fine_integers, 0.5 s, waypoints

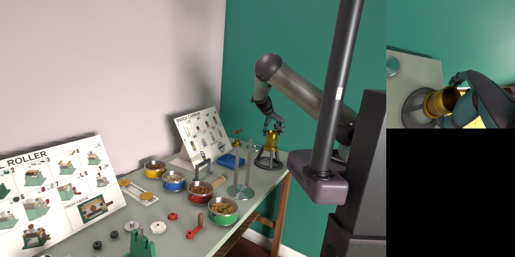R 520 118 186, -1 1 -100, 34 -94 -1, 74, tips 15 2 124, 24 92 125, 6 91 125, -10 40 66, -21 39 60. Base. Camera -717 520 582, 95 2 -30, 3 -100 2
51983,11798,18595,-30859,-5328,59,7409,1544,230,12409,2355,9168,12536,648,9110,12546,-962,4006,6583,-2132,3895,5962,0,0,0

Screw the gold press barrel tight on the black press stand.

51772,11735,18529,-24555,-19510,43,7421,1546,146,12423,2353,9149,12538,603,9158,12548,-967,4006,6586,-2106,3908,5910,5,1,0
